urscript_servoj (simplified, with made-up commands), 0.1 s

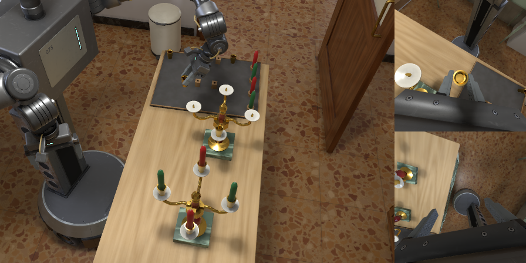R joints 153 53 -125 133 -80 37 -152, 360 -359 1240, 0 0 -100, -72 -70 0, 110. L joints 108 32 -119 88 -72 49 -2, 482 236 1085, -45 -32 -83, -56 83 -1, 31. Torso joints 825. Base. Camera 951 -783 2200, -23 57 -79, 91 41 4
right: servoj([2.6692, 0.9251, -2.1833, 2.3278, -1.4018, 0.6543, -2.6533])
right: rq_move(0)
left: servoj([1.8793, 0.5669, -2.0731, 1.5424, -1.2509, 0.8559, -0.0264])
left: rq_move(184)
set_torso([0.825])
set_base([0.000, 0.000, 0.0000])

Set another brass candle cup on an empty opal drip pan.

right: servoj([2.6653, 0.9288, -2.1848, 2.3319, -1.3991, 0.6485, -2.6510])
left: servoj([1.9241, 0.4135, -2.1401, 1.3866, -1.2177, 0.9760, -0.0301])
left: rq_move(212)
set_torso([0.827])
set_base([0.000, 0.000, 0.0002])
